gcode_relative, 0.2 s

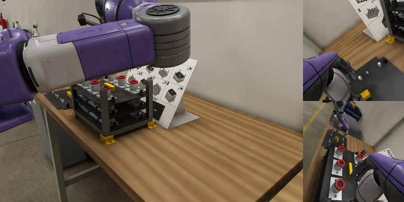R 423 70 269, 2 1 -100, 42 91 1, 50, tips 15 14 124, 23 79 125, 6 80 126, -10 40 66. L 449 559 102, -1 0 -100, -100 5 1, 34, tips 15 -23 124, 23 -71 125, 6 -71 125, -10 -40 66. Base. Camera 44 -641 451, 58 73 -36, 78 -62 0

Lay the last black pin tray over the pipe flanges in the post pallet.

T1 G91 G1 X-2.3 Y-43.8 Z5.3 A-0.1 B0.0 C-8.1 S50.4
T2 G91 G1 X5.3 Y18.0 Z-19.4 A0.1 B0.0 C1.3 S34.1
